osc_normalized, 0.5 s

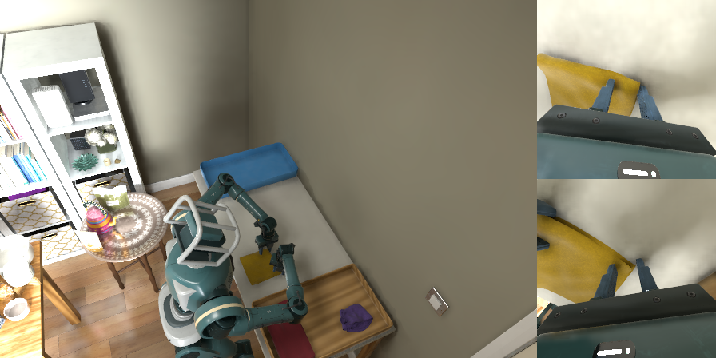R 415 62 775, -6 9 -99, 77 -63 -10, 35. L 390 196 775, -8 -6 -99, 99 10 -9, 42. Base. Camera -37 -758 2451, 27 62 -73, 93 -36 4

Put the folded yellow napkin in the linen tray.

[-0.016, 0.012, 0.001, 0.020, 0.034, 0.003, 0.49, -0.030, -0.005, 0.000, 0.000, 0.025, -0.013, 0.35, 0.000, 0.000, 0.000]
